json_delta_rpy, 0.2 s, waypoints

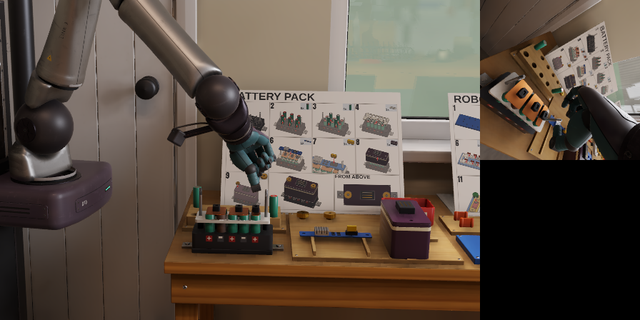R 499 13 112, 42 7 -90, -17 99 0, 24, tips 16 20 107, 16 74 107, 6 44 74, -10 40 66, -21 39 60. Base. Camera 734 -1326 475, -20 96 -22, 98 20 1

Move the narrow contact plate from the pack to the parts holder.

{"arm": {"position": {"x": 0.9, "y": 0.3, "z": -12.4}, "rotation": {"roll": 0.6, "pitch": -4.2, "yaw": -0.3}, "grip": 0.20, "thumb": {"thumb_x": 0.2, "thumb_y": 2.6, "thumb_z": 0.0}, "index": {"index_x": 1.0, "index_y": -4.8, "index_z": 0.0}, "middle": {"middle_x": 0.2, "middle_y": 0.1, "middle_z": -0.1}, "ring": {"ring_x": 0.0, "ring_y": 0.1, "ring_z": -0.4}, "little": {"little_x": 0.7, "little_y": -0.3, "little_z": -0.4}}, "base": {"forward": -0.1, "left": 0.0, "turn_left": 0.0}}
